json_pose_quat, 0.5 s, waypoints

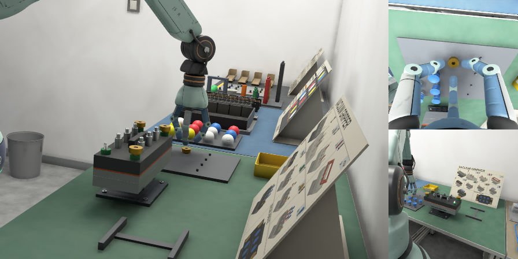R 488 274 53, -1 -1 -100, 80 -59 -1, 38, tips 0 -27 146, 23 13 146, -23 14 147. Base. Camera 529 -1017 401, -2 97 -24, 99 4 10
{"arm": {"position": [0.488, 0.274, 0.053], "rotation": [0.000, 0.893, 0.451, -0.007], "gripper": 0.038, "thumb": [0.000, -0.027, 0.146], "index": [0.023, 0.013, 0.146], "middle": [-0.023, 0.014, 0.147]}, "base": [0.000, 0.000, 0.000]}

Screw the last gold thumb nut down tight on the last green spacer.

{"arm": {"position": [0.488, 0.274, 0.040], "rotation": [-0.001, 0.893, 0.451, -0.006], "index": [0.023, 0.014, 0.146]}}
